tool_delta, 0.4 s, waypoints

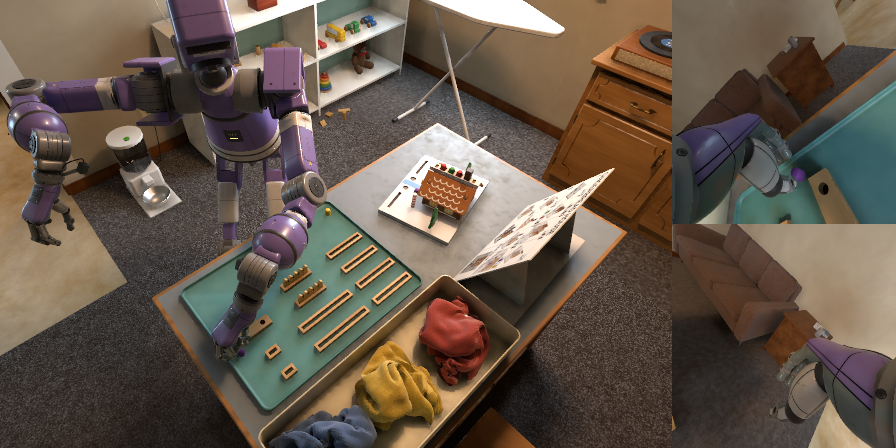R -694 814 675, 0 100 0, -41 0 -91, 34, tips 15 22 125, 24 71 126, 6 71 125, -10 40 66. L -239 948 434, 10 99 -10, 73 0 69, 25, tips 15 -27 125, 24 -67 125, 7 -67 126, -10 -40 66. Base. Camera 1816, 0 76 65, 100 1 0

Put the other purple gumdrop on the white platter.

R500500500500500500501t500500500i500500500m500500500r500500499 L501503525500500500501t500500500i500500500m500500500r500500500 B500500500
